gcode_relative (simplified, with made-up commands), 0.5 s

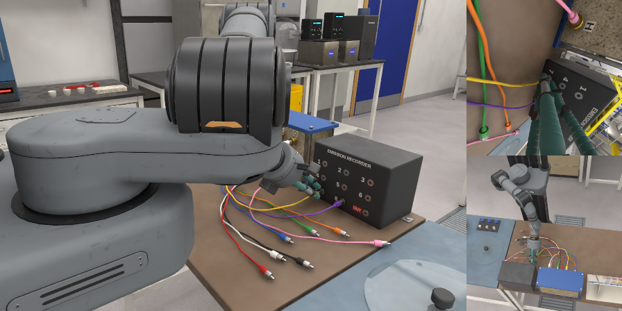R 643 179 41, 76 0 -65, 33 86 39, 16. Base. Camera -1 -369 473, 53 76 -37, 82 -57 0

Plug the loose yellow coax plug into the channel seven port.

G91 G1 X14.9 Y-0.6 Z0.1 A0.0 B0.0 C0.0 S0.5
